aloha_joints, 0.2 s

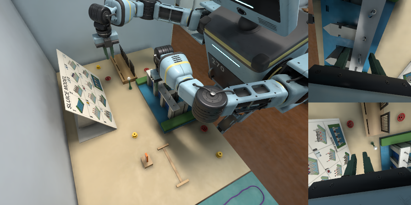R joints 120 48 -81 78 -90 103 -59, 579 -353 238, 1 0 -100, -100 1 -1, 18. L joints 114 -8 -91 88 89 -89 5, 384 -130 126, 0 0 -100, 100 -1 0, 52. Torso joints 417. Base. Camera 690 380 757, -28 -54 -79, -90 44 1
[1.988, -0.134, -1.591, 1.540, 1.545, -1.555, 0.094, 0.48, 2.100, 0.840, -1.409, 1.367, -1.563, 1.790, -1.032, 0.16, 0.417, 0.000, 0.000, 0.000]

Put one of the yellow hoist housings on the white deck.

[2.021, -0.132, -1.551, 1.541, 1.576, -1.592, 0.093, 0.48, 2.100, 0.840, -1.409, 1.367, -1.563, 1.790, -1.032, 0.16, 0.417, 0.000, 0.000, 0.000]
